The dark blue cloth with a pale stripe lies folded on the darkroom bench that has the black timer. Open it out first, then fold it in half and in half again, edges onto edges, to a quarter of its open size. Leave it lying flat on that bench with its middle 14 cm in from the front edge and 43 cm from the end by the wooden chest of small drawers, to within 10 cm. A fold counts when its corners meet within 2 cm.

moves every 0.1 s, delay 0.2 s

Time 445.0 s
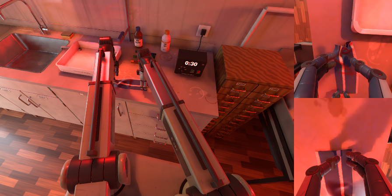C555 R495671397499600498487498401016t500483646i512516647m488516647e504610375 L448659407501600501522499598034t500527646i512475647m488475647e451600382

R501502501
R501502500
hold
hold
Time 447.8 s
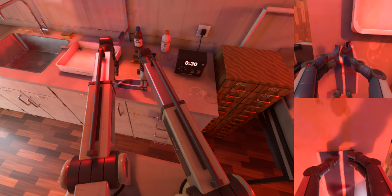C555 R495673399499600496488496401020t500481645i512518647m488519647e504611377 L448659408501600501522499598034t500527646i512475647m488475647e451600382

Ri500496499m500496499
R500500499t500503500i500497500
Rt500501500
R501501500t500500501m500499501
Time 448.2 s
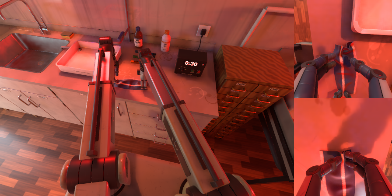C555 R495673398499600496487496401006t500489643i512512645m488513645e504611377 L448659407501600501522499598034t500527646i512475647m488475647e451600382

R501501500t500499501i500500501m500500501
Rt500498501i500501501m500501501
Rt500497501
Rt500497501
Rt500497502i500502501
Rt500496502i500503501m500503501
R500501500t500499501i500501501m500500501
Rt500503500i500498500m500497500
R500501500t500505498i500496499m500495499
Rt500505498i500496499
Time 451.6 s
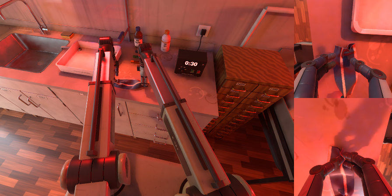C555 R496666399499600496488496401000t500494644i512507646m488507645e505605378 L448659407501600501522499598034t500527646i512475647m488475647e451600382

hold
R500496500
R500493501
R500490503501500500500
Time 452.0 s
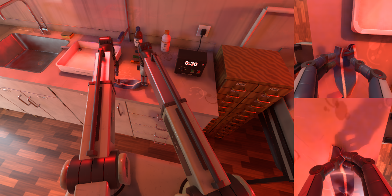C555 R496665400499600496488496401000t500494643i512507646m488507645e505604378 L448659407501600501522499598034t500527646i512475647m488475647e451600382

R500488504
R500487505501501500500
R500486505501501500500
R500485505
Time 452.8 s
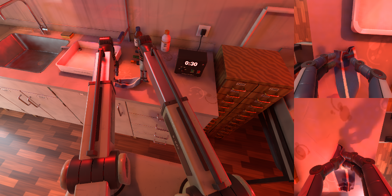C555 R495657403499600498487498401000t500494643i512507646m488507645e504598380 L448659407501600501522499598034t500527646i512475647m488475647e451600382

R501490503
R501493502501500500500
hold
hold
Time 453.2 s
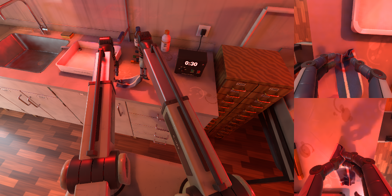C555 R495653404499600499487499401000t500494643i512507646m488507645e504594381 L448659407501600501522499598034t500527646i512475647m488475647e451600382

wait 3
Rt500508496i500492497m500493498
Rt500512494i500489495m500491496
Rm500491496
Ri500489495m500491496
Rt500512494
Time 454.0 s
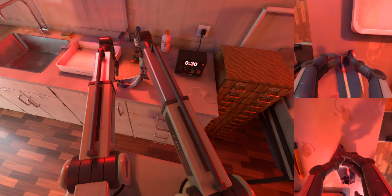C555 R495652404499600500487499401000t500494643i512507646m488506645e504593381 L448659407501600501522499598034t500527646i512475647m488475647e451600382

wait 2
Rt500508496i500492497m500494498
Rt500505498i500494498m500496499
Rt500503499i500496499m500498500
Rt500502500i500497499m500499500
Rt500501500
Rm500499500
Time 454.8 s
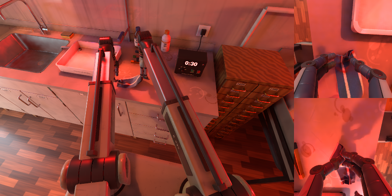C555 R495652404499600500487499401000t500494644i512507646m488506646e504594381 L448659407501600501522499598034t500527646i512475647m488475647e451600382

Rt500501500i500498500
Rm500499500
hold
Rt500501500
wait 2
L504500498t500499500i500501500m500501500
L507500496i500501500m500501500
L511501494t500496499i500503500m500503500
L513501492499500500500t500496500i500504500m500504500
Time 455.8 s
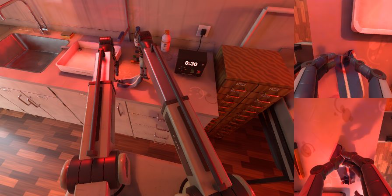C555 R495652404499600499487499401000t500493645i512507647m488507646e504594381 L448659407501600501522499598034t500526646i512475647m488475647e451600382

L514503492t500497499i500502499m500502499
L514504492t500496500i500504500m500504500
L514506493499500500500i500502500m500502500
L513507493t500496501i500503501m500503501
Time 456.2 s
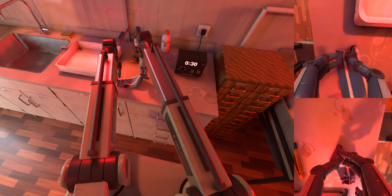C555 R495652404499600500487499401000t500493645i512507647m488507646e504594381 L452660405501600500522500598027t500522645i512478646m488478646e454601380

L510508495499500501500t500499500i500501500m500501500
L508509496499500501500t500495498i500504499m500504499
L507510498t500498499i500502499m500502499
L506511498t500495499i500504499m500504499
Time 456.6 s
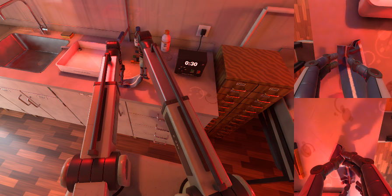C555 R495652404499600500487499401000t500493645i512507647m488507646e504594381 L456663403500600499522501598021t500519645i512481647m488481647e458603378

L504512499t500494499i500505499m500505499
L502512499t500502501i500498501m500498501
L501511499i500498501m500498501
L500508499
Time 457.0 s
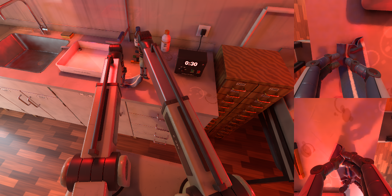C555 R495652404499600500487499401000t500493645i512507647m488507646e504594381 L458668402500600498522502598011t500513644i512485645m488485645e460607378

L500505500
L500502500
hold
hold
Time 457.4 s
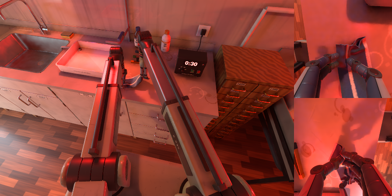C555 R495652404499600500487499401000t500493645i512507647m488507646e504594381 L458671402500600498522502598018t500518645i512483646m488483646e460610378

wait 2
L501500500
L501501500
hold
L500501499
L500501499
L500501499
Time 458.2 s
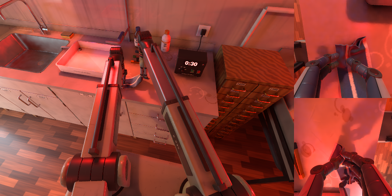C555 R495652404499600500487499401000t500493645i512507647m488507646e504594381 L458671402500600498522502598018t500518645i512483646m488483646e460610378

L500501500
L500501500
L501501500
hold
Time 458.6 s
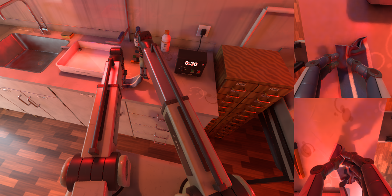C555 R495652404499600500487499401000t500493645i512507647m488507646e504594381 L458672402500600498522502598018t500518645i512483646m488483646e460611377

hold
L500501499t500501501
hold
Lt500502501
hold
L500500500
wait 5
L501501499t500502501
Lt500498500i500501500m500501500
Lt500495498i500504499m500504499
L500501500t500491497i500507498m500506498
L500500500m500506498
Lm500505499
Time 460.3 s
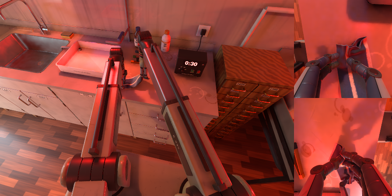C555 R495652404499600500487499401000t500493645i512507647m488507646e504594381 L458672402500600499522501598016t500516645i512484646m488484646e460611377

Lt500497499i500503499
L501500500
L501501500t500499500i500502500
Lt500500501i500500501m500501500
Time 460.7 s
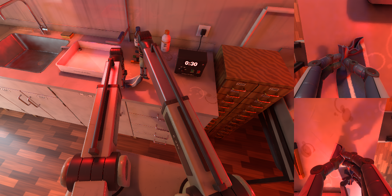C555 R495652404499600499487499401000t500493645i512507647m488507646e504593381 L458672402500600498522502598003t500509643i512489645m488489645e460611378

L500501499t500501501i500499501m500500501
Lt500502501
Li500498501m500499501
Lt500499500i500501500m500501500
Lt500497499i500502499m500503499
L501501500t500496499i500503499
L501500500t500496499i500503499
Lm500504499
hold
L500501500t500496499i500502500
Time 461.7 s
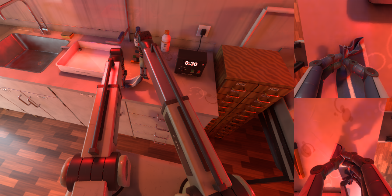C555 R495652404499600500487499401000t500493645i512507647m488507646e504594381 L458673402500600498522502598001t500508643i512492644m488490645e460611378

hold
hold
Li500502499
Lm500505498
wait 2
Lm500505499
hold
R500498500
R500496499
R500495499
R500494499
R500493499
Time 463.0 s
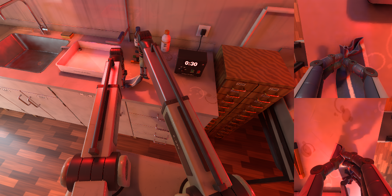C555 R495652404499600500487499401000t500493645i512507647m488507646e504593381 L458672402500600498522502598000t500508643i512492645m488490646e460611378

R500492498
R500491498
R500491498
R501491498
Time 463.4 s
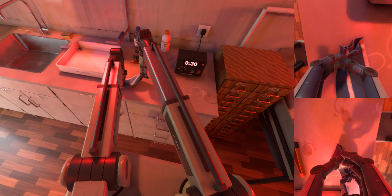C555 R495650404499600500487499401000t500493645i512507647m488507646e504591381 L458672402500600498522502598000t500508644i512492645m488490646e460611378

R501491498
R501491499
R500491499
R500492499
